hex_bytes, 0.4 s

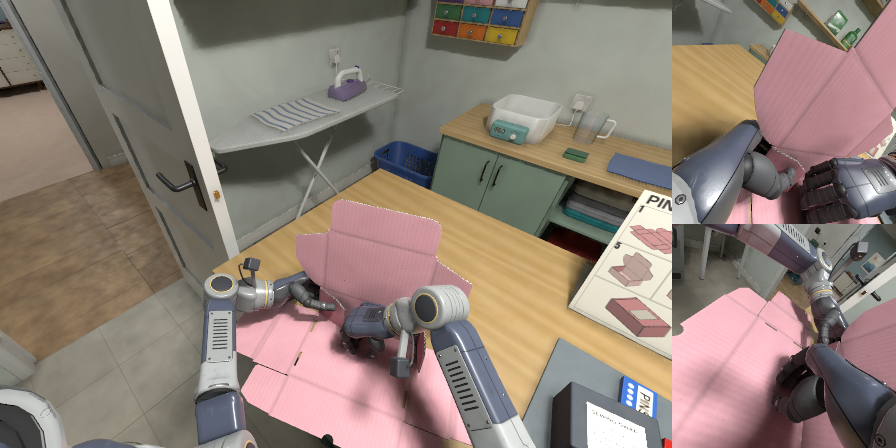R 52 622 329, 0 100 0, -90 -1 44, 17, tips 15 31 124, 21 62 125, 4 62 125, -13 63 122, -28 64 109. L -6 580 419, 88 29 -38, -37 -11 -92, 17, tips 15 -34 122, 21 -65 125, 4 -66 125, -13 -64 122, -27 -66 110. Base. Head 14 40. Camera 1489, 0 65 76, 100 0 0

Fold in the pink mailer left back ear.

7FB80680B800800800C448008008008008008008008008008008008008008008007FE7F97FD800800800FFF8007EE7FB8028147FB8008107F3800822800801811800800800800800800
